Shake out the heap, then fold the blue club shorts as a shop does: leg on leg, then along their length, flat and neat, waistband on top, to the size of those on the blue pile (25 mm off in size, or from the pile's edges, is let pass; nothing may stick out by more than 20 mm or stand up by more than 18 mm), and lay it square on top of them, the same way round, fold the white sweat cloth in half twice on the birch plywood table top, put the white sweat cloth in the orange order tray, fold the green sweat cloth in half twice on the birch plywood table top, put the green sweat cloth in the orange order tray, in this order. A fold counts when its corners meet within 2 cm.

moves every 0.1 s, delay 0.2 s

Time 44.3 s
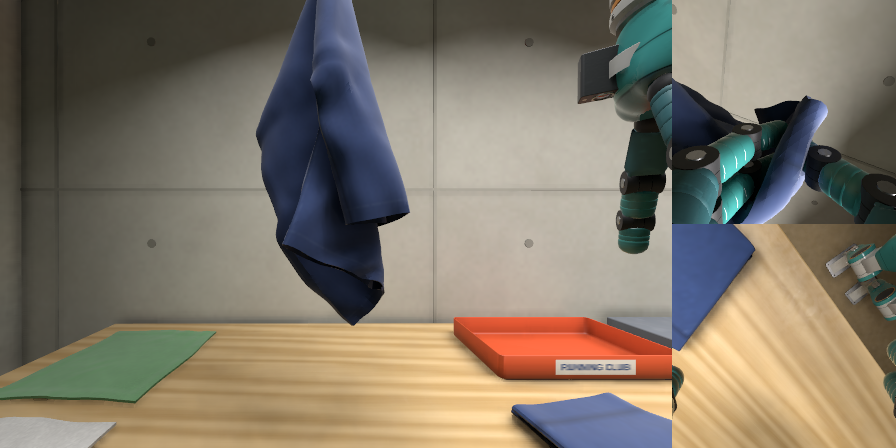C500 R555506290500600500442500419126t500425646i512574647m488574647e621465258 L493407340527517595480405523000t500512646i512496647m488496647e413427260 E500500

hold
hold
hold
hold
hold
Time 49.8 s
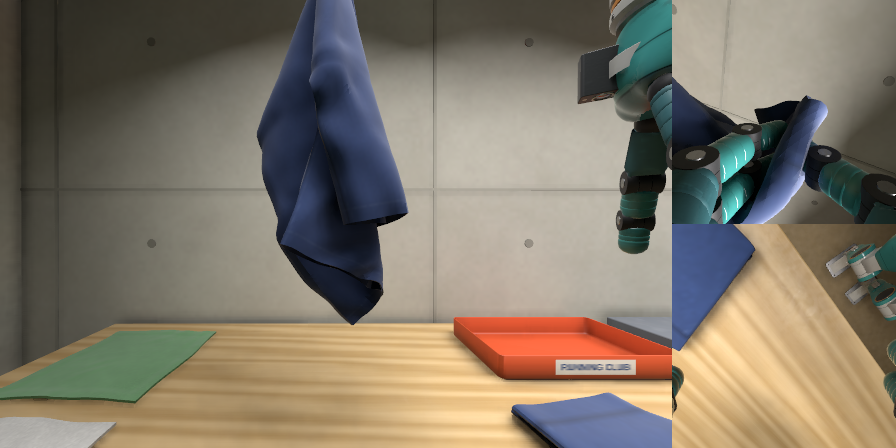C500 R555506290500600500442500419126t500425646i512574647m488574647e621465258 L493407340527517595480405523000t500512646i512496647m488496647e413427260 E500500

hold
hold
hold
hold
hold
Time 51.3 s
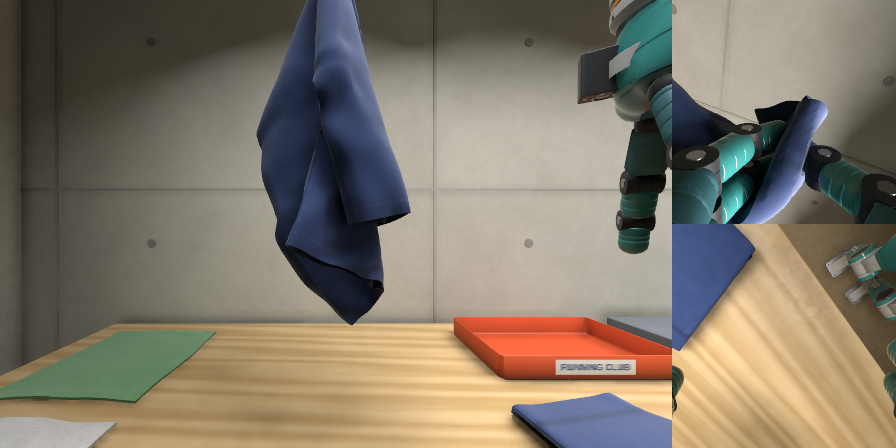C500 R555506290500600500442500419126t500425646i512574647m488574647e621465258 L493407340527517595480405523000t500512646i512496647m488496647e413427260 E500500

hold
hold
hold
hold
hold
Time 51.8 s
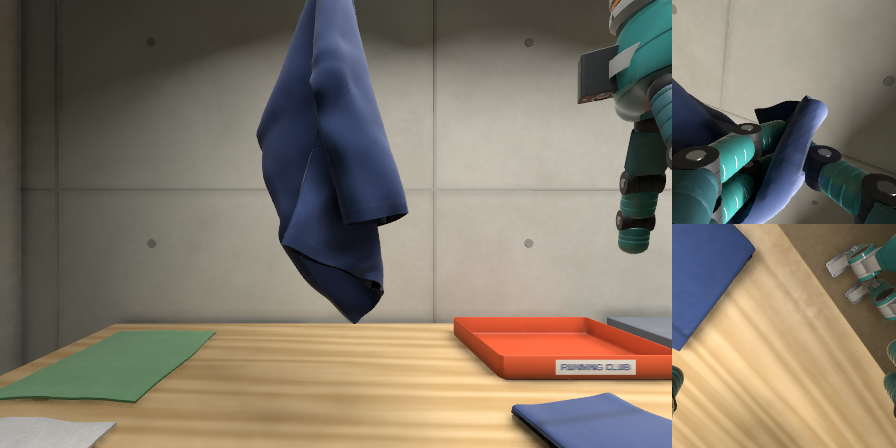C500 R555506290500600500442500419126t500425646i512574647m488574647e621465258 L493407340527517595480405523000t500512646i512496647m488496647e413427260 E500500

hold
hold
hold
hold
hold
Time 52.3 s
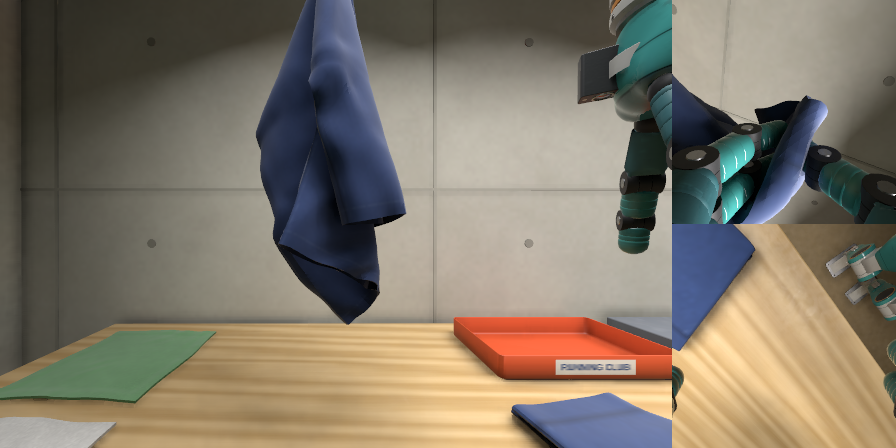C500 R555506290500600500442500419126t500425646i512574647m488574647e621465258 L493407340527517595480405523000t500512646i512496647m488496647e413427260 E500500

hold
R500496502503497501500t500501500i500499500m500499500 L500501499500501500500
R500491503506495501500t500510500i500490500m500490500 L500503500
R501486505508492502500t500512500i500488500m500488500 L499505500500502499500
R501482507511489503500t500511499i500489499m500489499 L498507500500503499500
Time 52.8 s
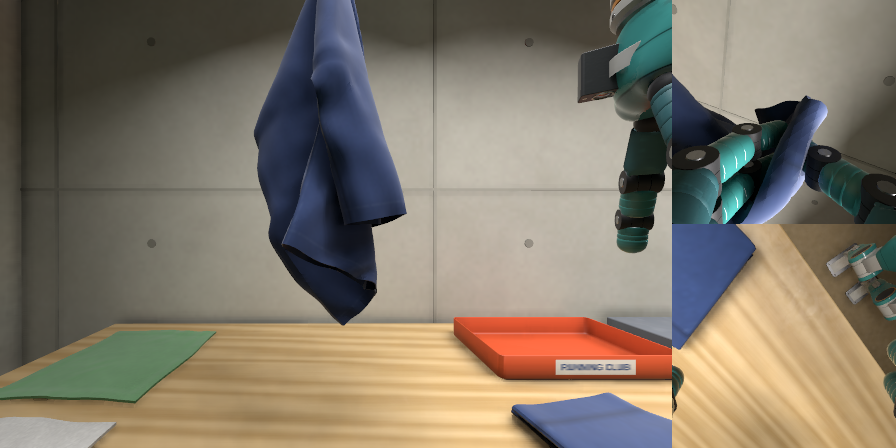C500 R555505291499600503444502417126t500426646i512573647m488573647e621465257 L493408340527517595481405523000t500512646i512496647m488496647e412427260 E500500

R501480509513488503500t500508499i500490499m500490499 L498508500500504500500
R501479509513488503500t500506500i500489500m500489500 L499508500500504500500
R501479509513487503500t500506500i500488500m500488500 L498508500500504499500
R501480509514486504500t500506500i500488500m500488500 L498509500500504500500
R501480509514487504500t500507500i500495500m500495500 L498509500500505500500
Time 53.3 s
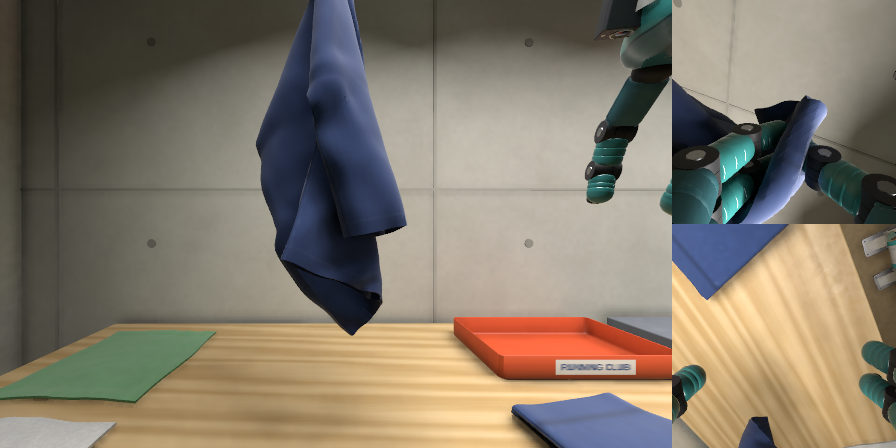C500 R556495296491597523461518410095t500442646i512554647m488554647e625462251 L492412340533517593482405524000t500512646i512496647m488496647e408430261 E500500

R502480509514487504500t500508500i500495500m500495500 L498508500500504499500
R501481508514487503500t500509500 L498508500500504499500e491504497
R501481508513487503500t500501500i500496500m500496500 L498508500500504500500
R500481508513487504500t500511500i500488499m500488499 L498509500500504500500
R500481509514487504500t500502500i500499500m500499500 L498510500500504500500
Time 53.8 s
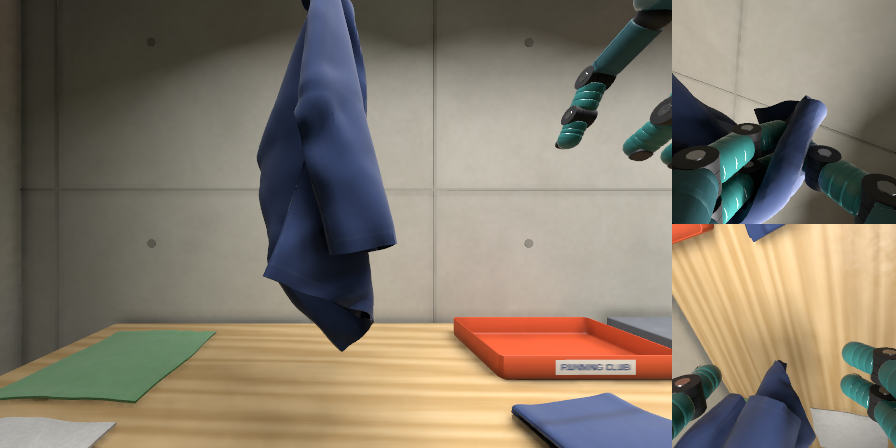C500 R556484301477587544483540410074t500453646i512544647m488544647e630462241 L491417340540517590483405526000t500512646i512496647m488496647e403433260 E500500

R501481509515488504500t500504500i500498500m500498500 L498508500500504500500
R500482509515489504500t500498500i500505501m500505501 L498508500500504499500
R499483509516490504500i500504500m500504500 L498508499500504499500
R498483508516490504500 L498508500500504500500
R496482508517490505500 L498508500500504500500
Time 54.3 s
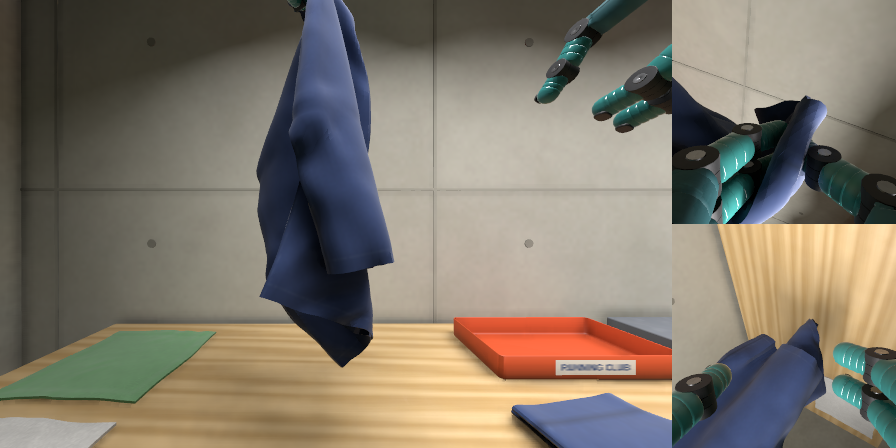C500 R555474306460571558499563422067t500457646i512541647m488541647e635462230 L491422340547517587485405527000t500512646i512496647m488496647e399437260 E500500

R494483509517491505500 L498509499500504500500
R493483508516491505500 L498509500500504500500
R492483508516491504500 L498508500500504499500
R491484509517491504500 L498509500500504499500
R489484510517490505500e501501498 L498509500500504500500
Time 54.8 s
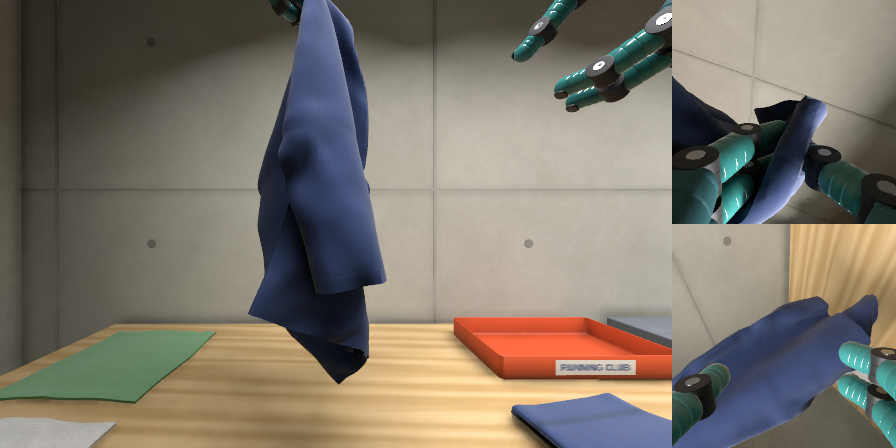C500 R552463311443547567505584445070t500456646i512543646m488543646e636461223 L490427340553517583488405528000t500512646i512496647m488496647e395441260 E500500

R488484509516490505500e500505505 L498509500500504500500
R487484509516491505500 L498508500500505499500
R486487510516491505500 L498511501499504500500
R486483509517491504500 L498506500500504500500
R487486507515492504500 L499507500500504499500
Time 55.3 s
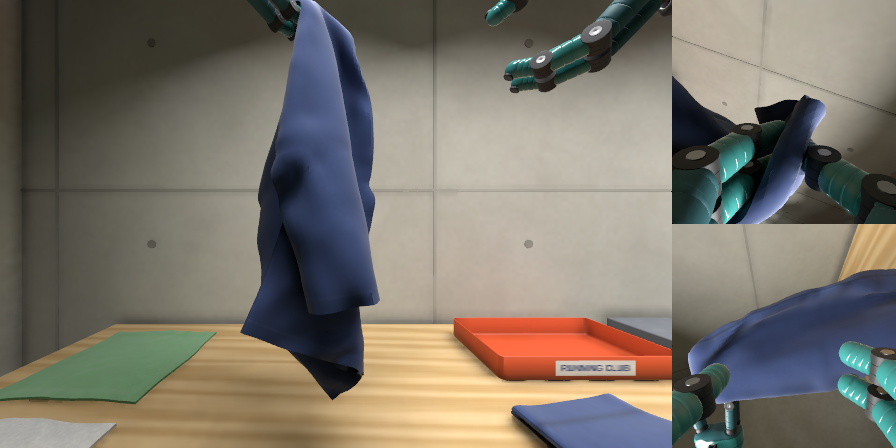C500 R545449316428521566505596474070t500456646i512543646m488543646e638461228 L488427339558517579489405529000t500511646i512496647m488496647e392439257 E500500

R489489506513493504500 L498507500500503499500
R491491505510494503500 L499505500500502500500
R494493504507496502500 L500503500500502500500
L500502500
hold
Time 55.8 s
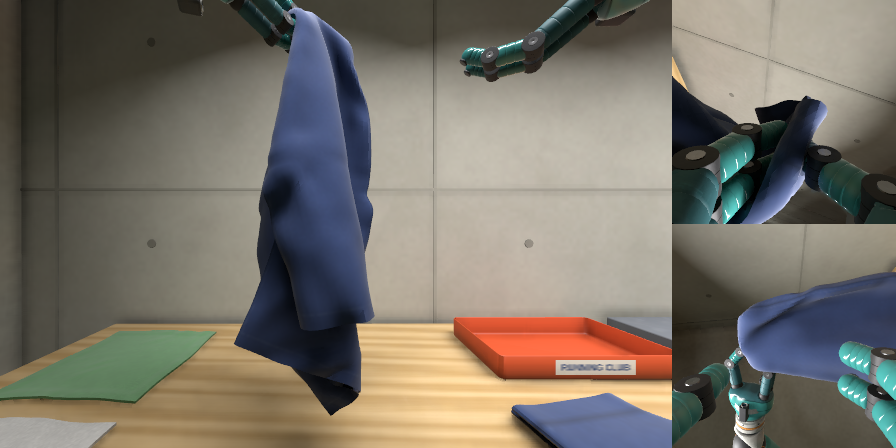C500 R539447320419501559500600499070t500456646i512543646m488543646e635477237 L488436340564517575491405530000t500511646i512496647m488496647e390447259 E500500

hold
hold
hold
hold
hold
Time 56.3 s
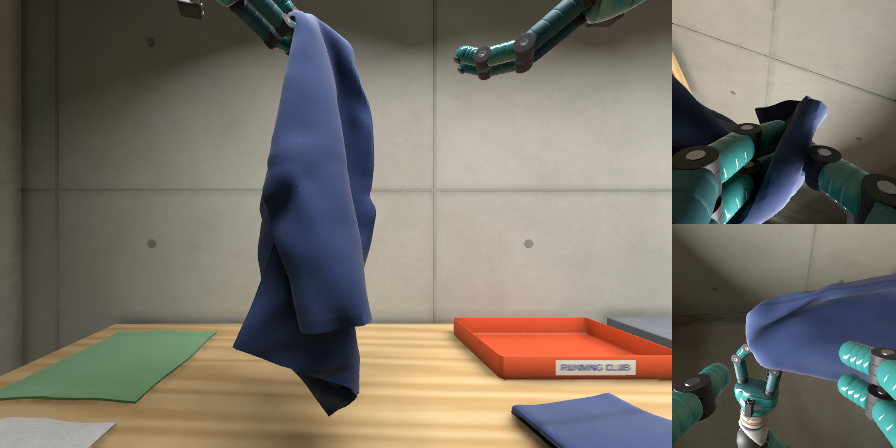C500 R539447320419500559500600500070t500456646i512543646m488543646e635477238 L488436340564517575491405530000t500511646i512496647m488496647e390447259 E500500

hold
hold
hold
hold
hold
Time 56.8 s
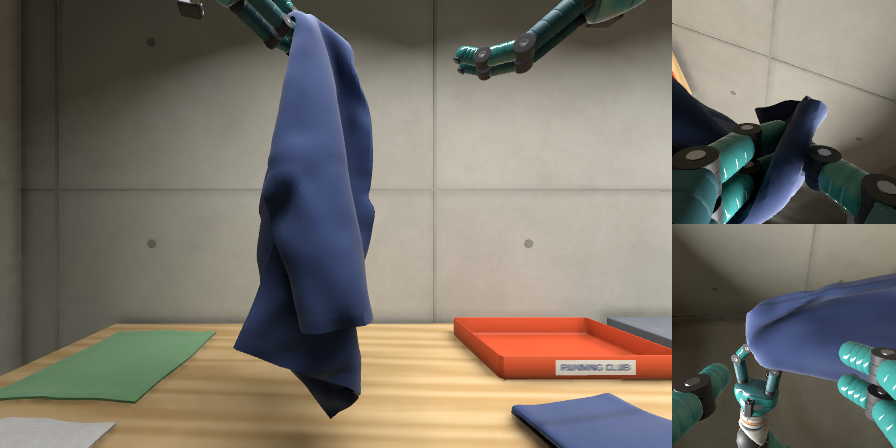C500 R539447320419500559500600500070t500456646i512543646m488543646e635477238 L488436340564517575491405530000t500511646i512496647m488496647e390447258 E500500

hold
hold
hold
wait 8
R501500500500499500500 L501500498501502500500
R502500501 L501500497503505501500
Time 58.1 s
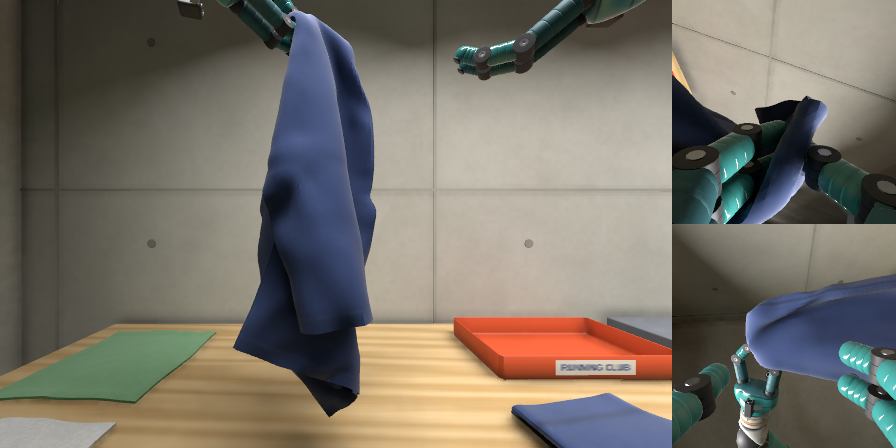C500 R539447320419500559500600500070t500456646i512543646m488543646e635477238 L488436340564517575491405530000t500511646i512496647m488496647e390447258 E500500

R504501502500498500500 L502500497504508502500
R506501502500497500500 L502499496505509502500e497501497
R506502502500497500500 L503499496506511502500
R507501502500497500500 L504499495507512502500
R507502502500497500500 L503501495507512502500
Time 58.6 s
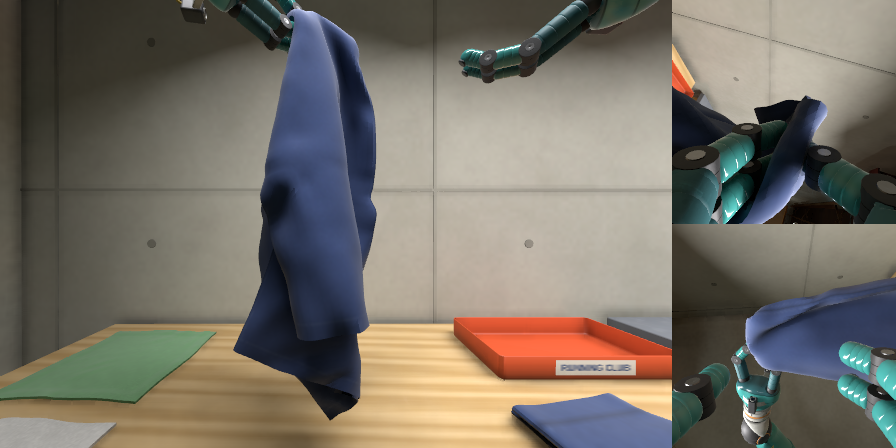C500 R542447321416500555500600500070t500456646i512543646m488543646e634483239 L490436338575514564499402521000t500511646i512496647m488496647e388448257 E500500

R508501502500497500500 L503500495507512503500
R507500502500497500500 L504499495507512503500
R507501502500497500500 L504499495507512503500
R507501502500497500500 L504500495507512502500
R507501502500497500500 L503500495507512502500
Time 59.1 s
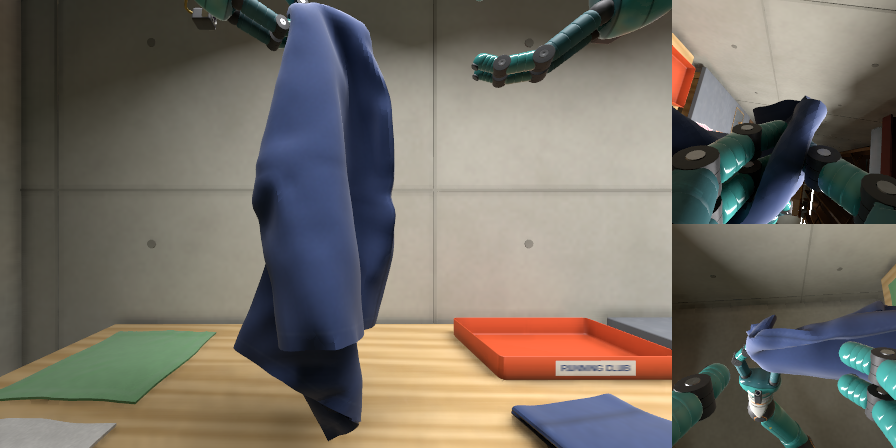C500 R545443322413500549500600500070t500456646i512543646m488543646e634483243 L491431334585511551507401510000t500511646i512496647m488496647e388453260 E500500

R507501502500497500500 L503500495507513503500
R507501502500497500500 L504499495507513503500
R507502503500497500500 L504500495507512502500
R507501502500497500500 L504500495507512502500
R507501502500497500500 L504499495507512502500
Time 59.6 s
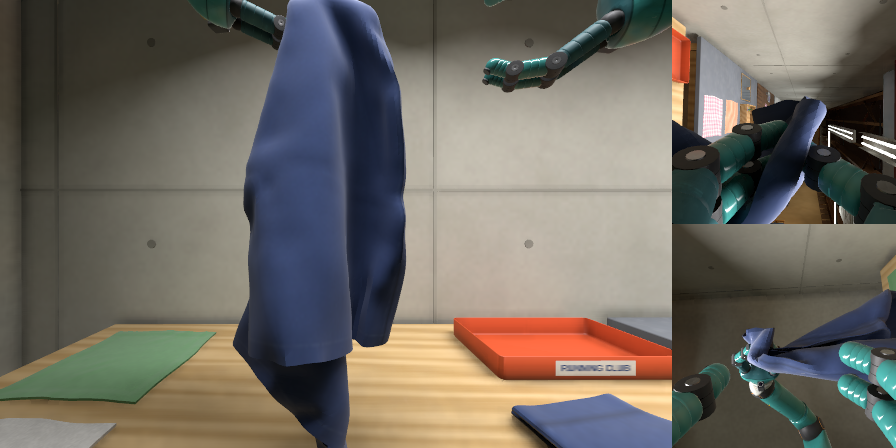C500 R549444323410500544500600500070t500456646i512543646m488543646e633487245 L493431331594510531513401494000t500511646i512496647m488496647e393464267 E500500

R507501502500497500500 L504499495507512503500
R507501503500497500500 L504500495506512503500
R507501502501497500500 L504499495506512503500
R507501502500497500500 L505499495507512503500
R507501502500497500500 L505499495507512503500
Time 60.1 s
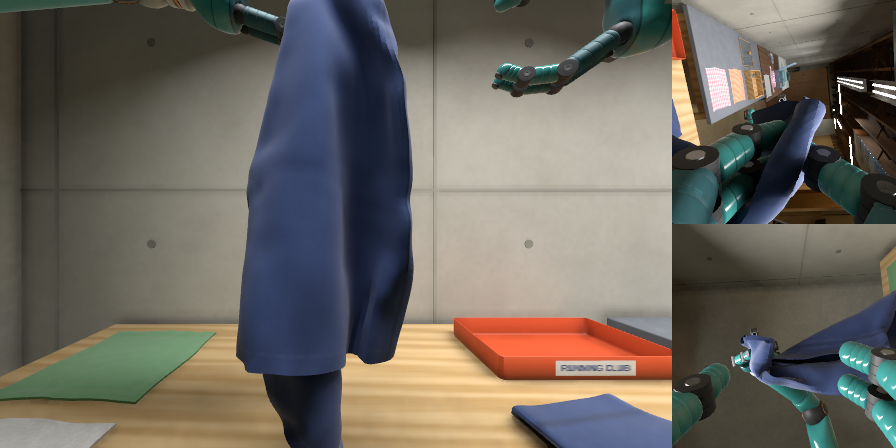C500 R553444324408500538500600500070t500456646i512543646m488543646e631490247 L495431328599513509515404477000t500511646i512496647m488496647e400467274 E500500

R506501502500497500500 L504499496506511502500
R505501502500497500500 L503499497505509502500
R504500502 L502500497503507502500
R503500501500499500500 L502500497502505501500
hold
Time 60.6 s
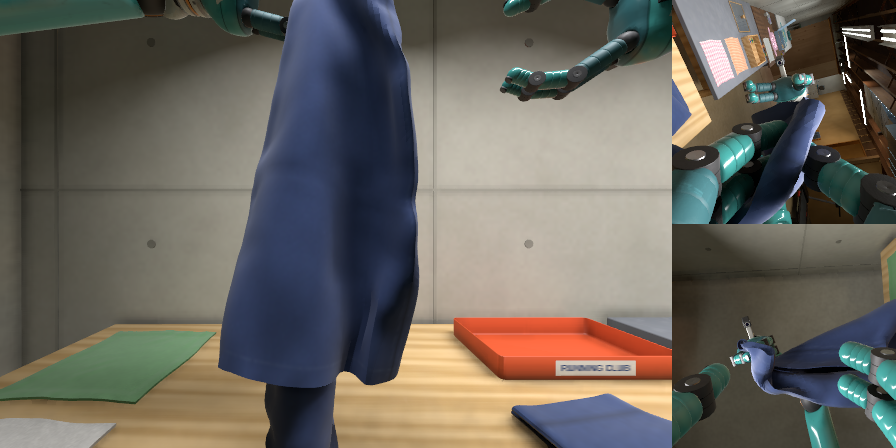C500 R555445325406500534500600500070t500456646i512543646m488543646e629491250 L497431326598517494514407466000t500511646i512496647m488496647e408466278 E500500

L500499500
hold
hold
hold
hold
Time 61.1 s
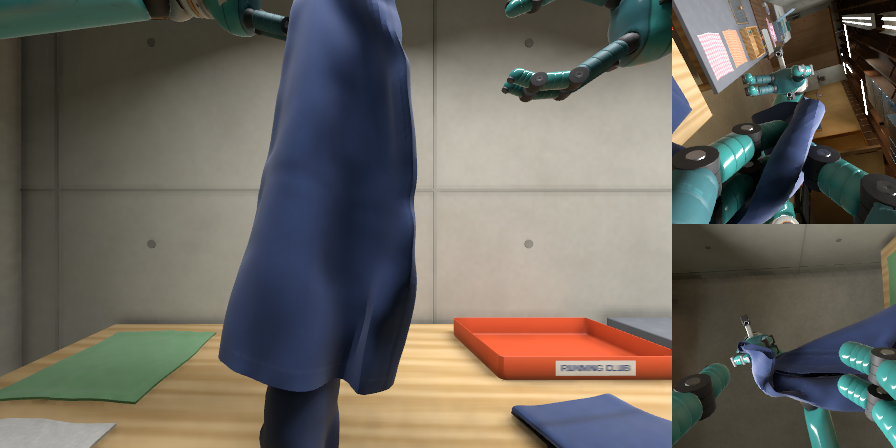C500 R556445325406500534500600500070t500456646i512543646m488543646e629491250 L497431325598517492513407465000t500511646i512496647m488496647e410466278 E500500

hold
hold
hold
hold
hold
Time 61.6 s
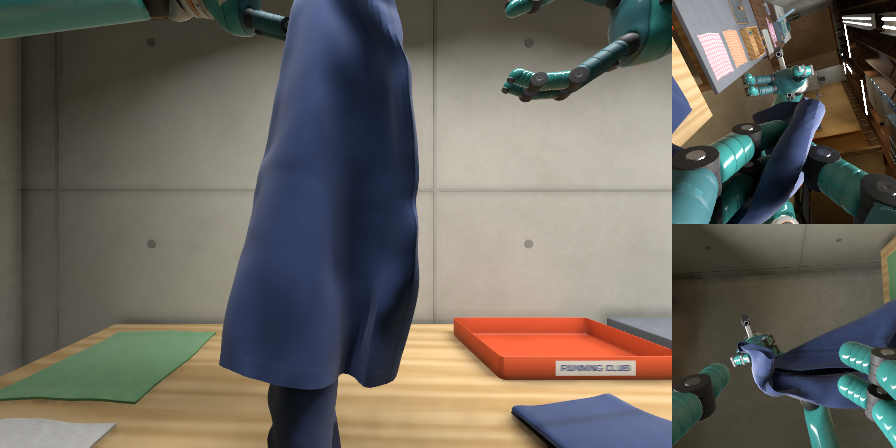C500 R556445325406500534500600500070t500456646i512543646m488543646e629491250 L497431325598517492513407465000t500511646i512496647m488496647e409466278 E500500

hold
hold
hold
hold
hold
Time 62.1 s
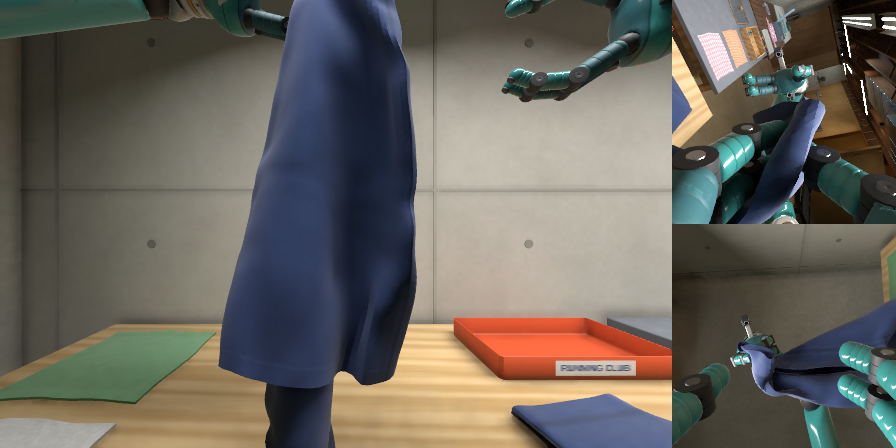C500 R556445325406500534500600500070t500456646i512543646m488543646e629491250 L497431325598517492513407465000t500511646i512496647m488496647e409466278 E500500

hold
hold
hold
hold
hold
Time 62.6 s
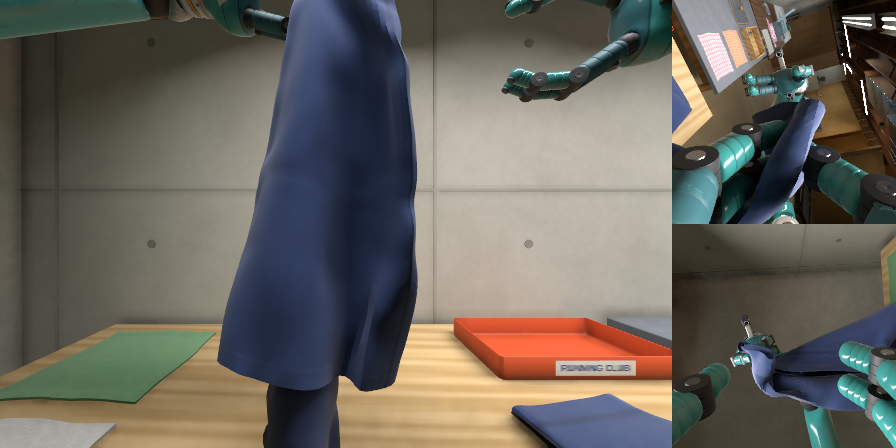C500 R556445325406500534500600500070t500456646i512543646m488543646e629491250 L497431325598517492513407465000t500511646i512496647m488496647e409466278 E500500

hold
hold
hold
hold
hold
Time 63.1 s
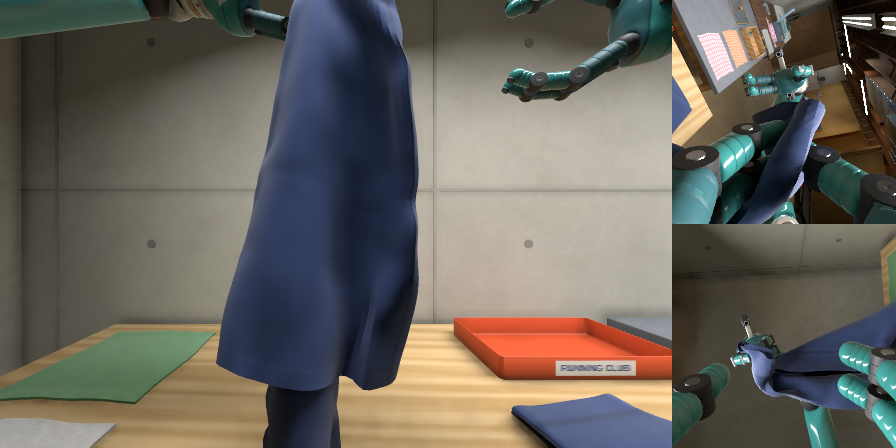C500 R556445325406500534500600500070t500456646i512543646m488543646e629491250 L497431325598517492513407465000t500511646i512496647m488496647e409466278 E500500

hold
hold
hold
hold
R499503499497500501500
R497507497493500502500
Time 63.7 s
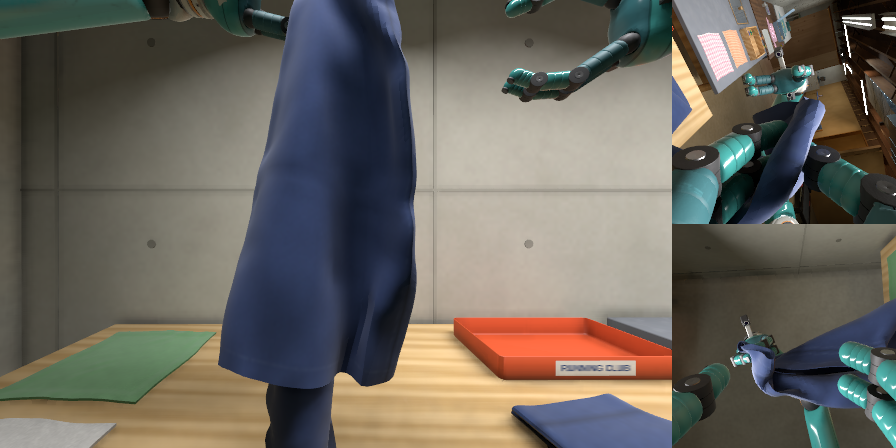C500 R556445325406500534500600499070t500456646i512543646m488543646e629491250 L497431325598517492513407465000t500511646i512496647m488496647e409466278 E500500

R495511496489500504500
R495513495487500505500
R494516494485500506500
R493516494484500506500
R493516494483500506500
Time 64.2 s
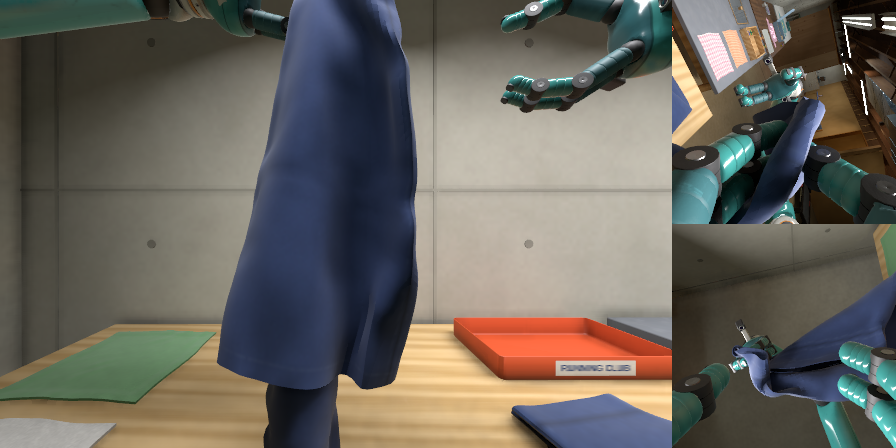C500 R553451323406500534493598479070t500456646i512543646m488543646e632493246 L497431325598517492513407465000t500511646i512496647m488496647e409466278 E500500

R493516494483500506500
R492517493483500507500
R492518494483500507500
R493517494483500506500
R494517494483500506500
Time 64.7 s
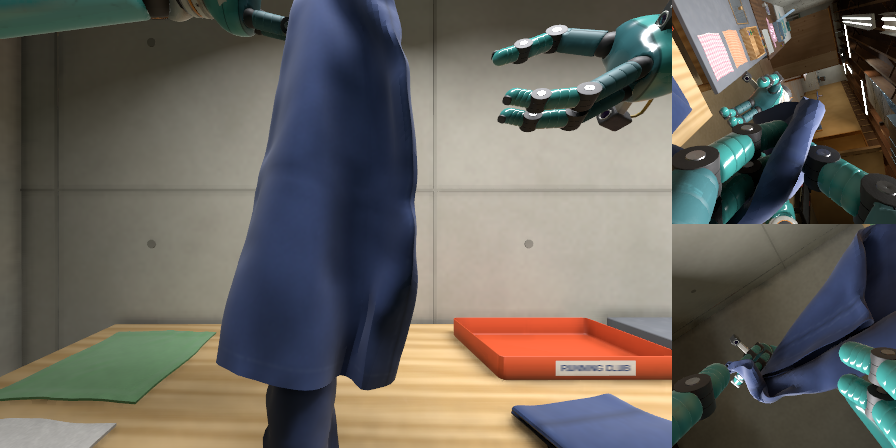C500 R549460320406499534481584449070t500456646i512543646m488543646e634494240 L497431325598517492513407465000t500511646i512496647m488496647e409466278 E500500

R493517493483499506500
R493517493483499506500
R493516494483500506500
R493517494483500506500
R493517493483500506500
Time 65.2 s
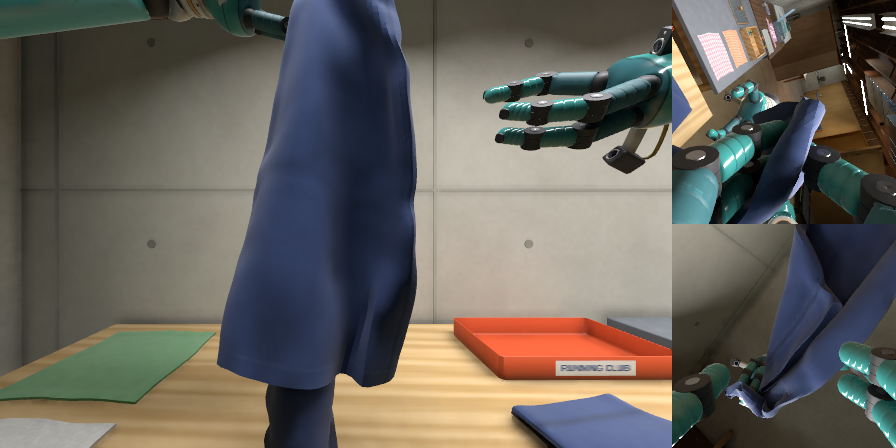C500 R545469316406500534473561425070t500456646i512543646m488543646e636495236 L497431325598517492513407465000t500511646i512496647m488496647e409466278 E500500

R493517493483500506500
R493516494484500506500
R493516494483500506500
R494517494483500506500
R494517494484500506500
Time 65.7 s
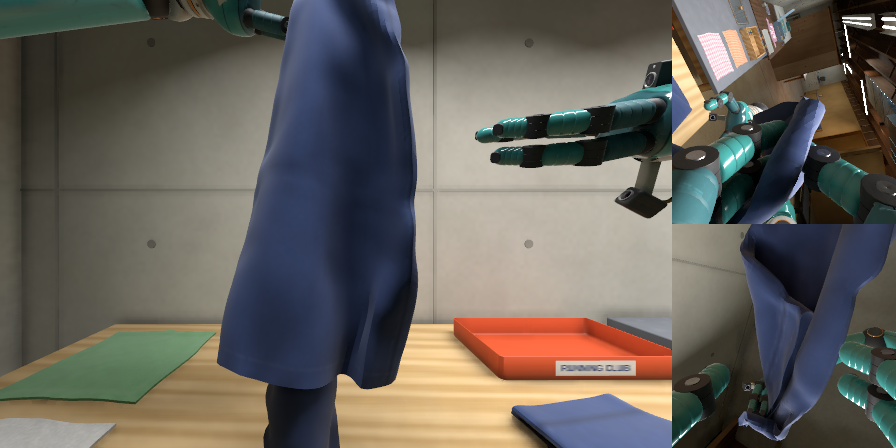C500 R542478313406500534468531410070t500456646i512543646m488543646e637495232 L497431325598517492513407465000t500511646i512496647m488496647e409466278 E500500

R494515495485500506500
R494513495487500505500
R496510496490500503500
R497507498493500502500
hold
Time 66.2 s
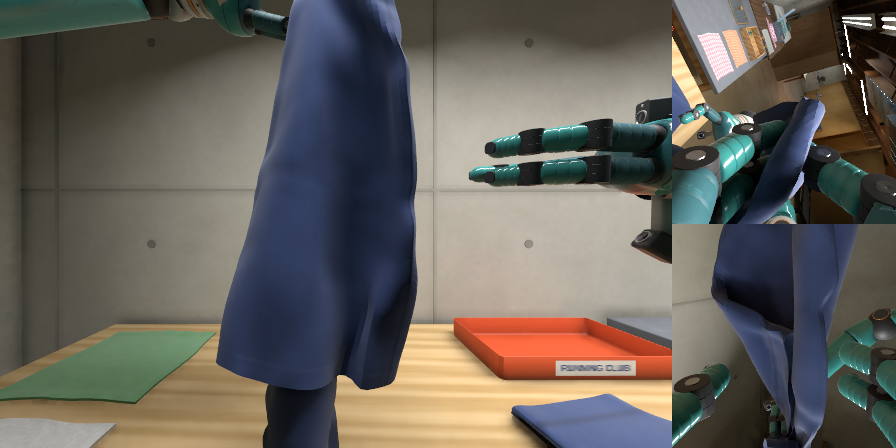C500 R539486310406500534466502406070t500456646i512543646m488543646e638496231 L497431325598517492513407465000t500511646i512496647m488496647e409466278 E500500

R499501499499500501500
hold
hold
hold
hold
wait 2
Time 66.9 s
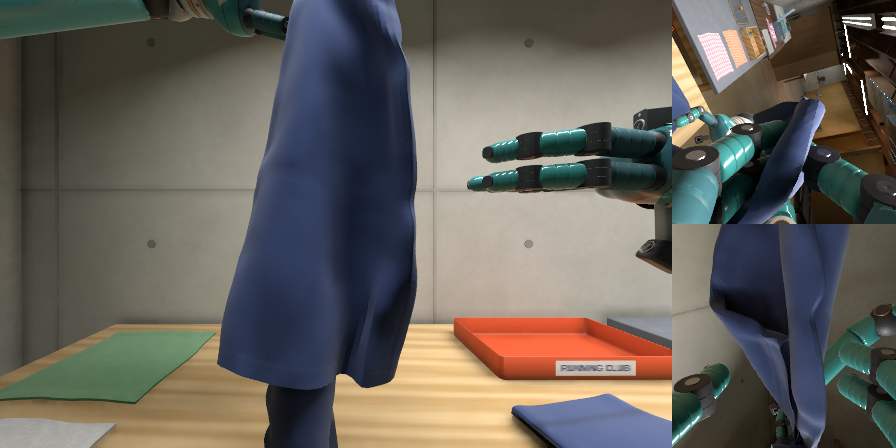C500 R538487310406500534466500406070t500456646i512543646m488543646e638496230 L497431325598517492513407465000t500511646i512496647m488496647e409466278 E500500

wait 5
R500501502503499500500t500503500i500497500m500497500
R500502505508499501500t500504500
R500504508512499502500t500515498i500489499m500489499
R500505510515499503500t500502500i500498500m500498500
R500505511517499503500t500513498i500489499m500489499
R500506510518499503500t500496501i500502501m500502501
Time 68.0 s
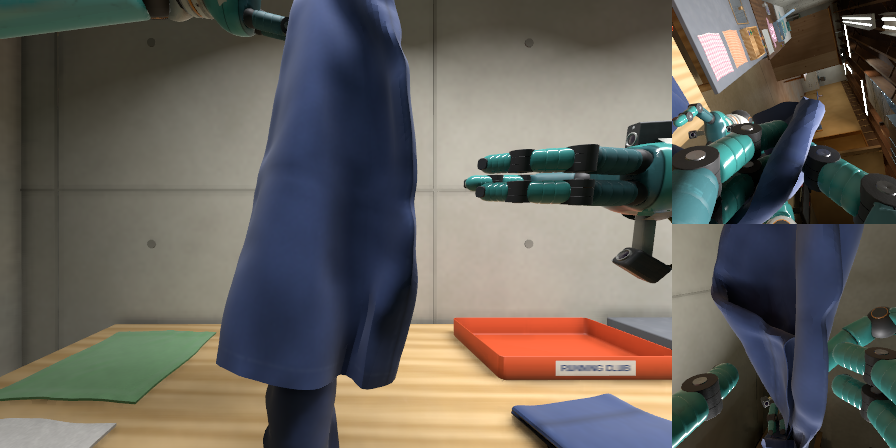C500 R538488313405490531468518407055t500464645i512537646m488537646e634507233 L497431325598517492513407465000t500511646i512495647m488496647e409466278 E500500

R500506510519498503500
R499505510519498503500t500493501
R499504510519499503500i500502500m500502500
R499504510519499504500
R499503509519498504500
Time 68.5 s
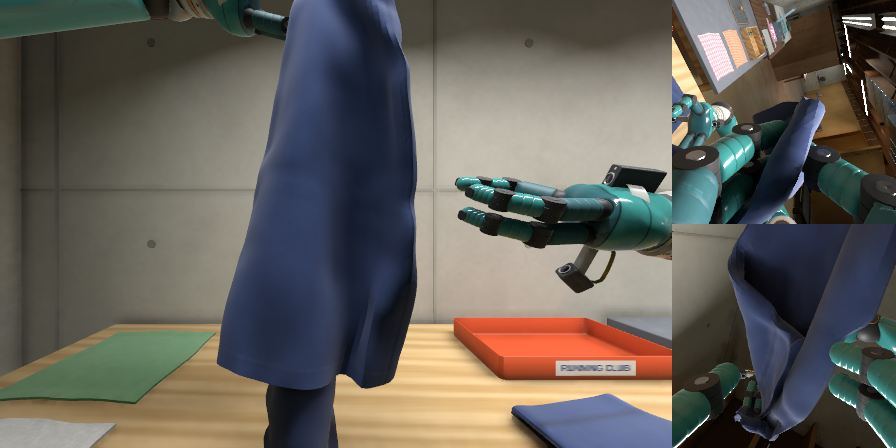C500 R538491318406476523468545416059t500462646i512538647m488538647e622524239 L497431325598517492513407465000t500511646i512495647m488496647e409466278 E500500

R498502508519498503500
R498502508518499503500
R499502507518500503500
R498502506518502505500
R497501505517504507500
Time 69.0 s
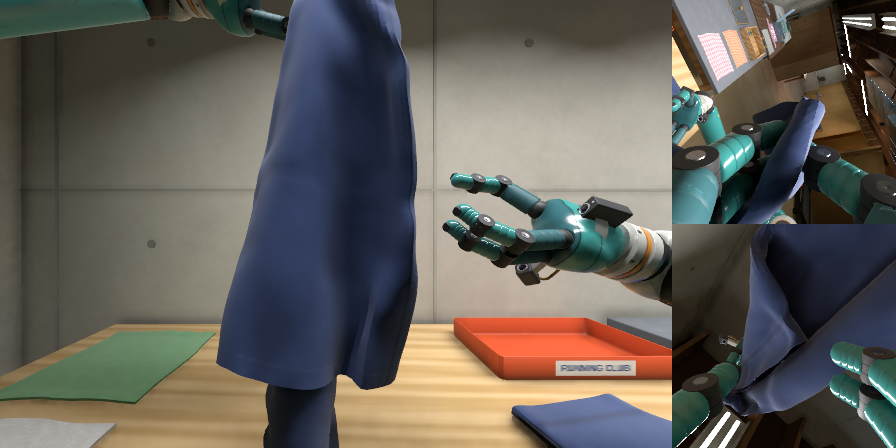C500 R537492322407464510466569436059t500461646i512538647m488538647e609533246 L497431325598517492513407465000t500511646i512495647m488496647e409466278 E500500

R495501504516506508500
R493501504516507508500
R492501505516507508500
R490501504516507508500
R489500504516507508500
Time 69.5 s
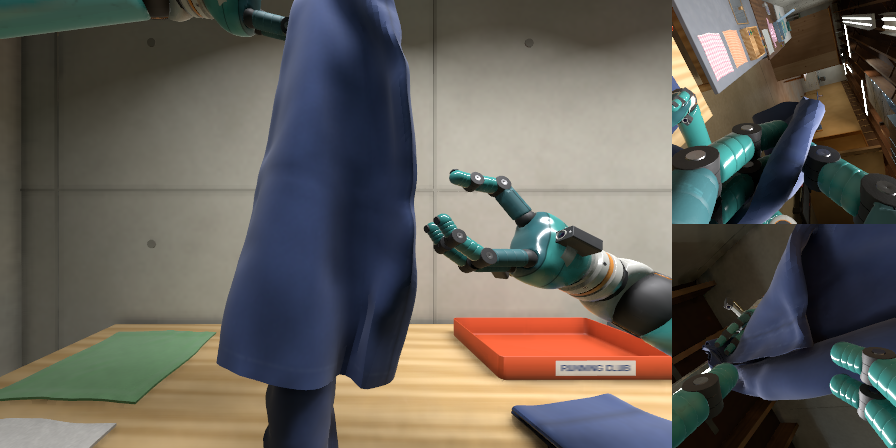C500 R534492325414449506450579464059t500461646i512538647m488538647e596540250 L497431325598517492513407465000t500511646i512495647m488496647e409466278 E500500

R489500504515506508500
R489500503514506508500
R490500502512505507500
R492500501509504505500
R495500500506503503500
